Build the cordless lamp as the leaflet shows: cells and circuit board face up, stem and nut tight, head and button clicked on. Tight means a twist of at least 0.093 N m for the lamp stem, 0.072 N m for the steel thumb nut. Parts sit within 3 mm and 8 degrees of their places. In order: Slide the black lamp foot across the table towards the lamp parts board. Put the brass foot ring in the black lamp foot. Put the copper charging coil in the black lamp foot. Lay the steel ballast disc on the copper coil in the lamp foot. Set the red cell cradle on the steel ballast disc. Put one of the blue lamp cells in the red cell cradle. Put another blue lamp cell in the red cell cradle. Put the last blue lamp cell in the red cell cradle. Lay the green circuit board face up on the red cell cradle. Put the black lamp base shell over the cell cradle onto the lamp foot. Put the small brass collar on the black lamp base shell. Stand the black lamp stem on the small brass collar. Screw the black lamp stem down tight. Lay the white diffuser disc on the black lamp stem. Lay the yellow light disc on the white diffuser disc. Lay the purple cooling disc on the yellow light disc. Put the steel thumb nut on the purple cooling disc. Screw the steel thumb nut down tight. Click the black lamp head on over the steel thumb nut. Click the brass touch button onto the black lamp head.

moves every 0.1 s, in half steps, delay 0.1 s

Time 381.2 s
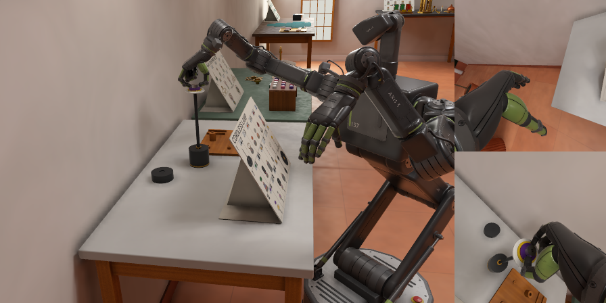C524 R465608631501600500401501485017t517524607i517569608m506544564r490542557l478542551e527598688 L551609486500600500582500558096t515512623i521394624m504394625r487393622l472396602e620618488

R500498500498394501500m500500506
R500494500498396501500m500501504r500499503l500500504
R500496497498396501500m500501503r500500502
R502498496500396500500r500500502l500500502
R502498496500402500500t501505500i501495500r500501503
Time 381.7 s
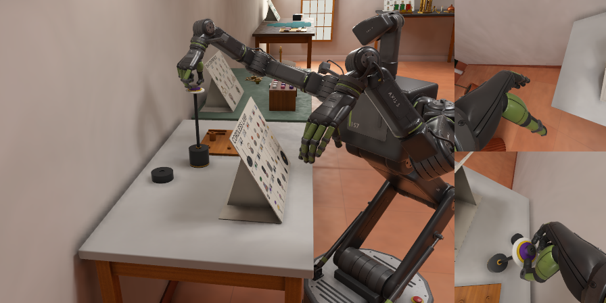C524 R464608631501600500456500410021t517522607i517572608m506543573r490539563l478539558e525599686 L551609486500600500582500558096t515512623i521394624m504394625r487393622l472396602e620618488

R505496496498438501500
Ri501495500
Rt500502500i500495500
hold
Rt500502500i500497500
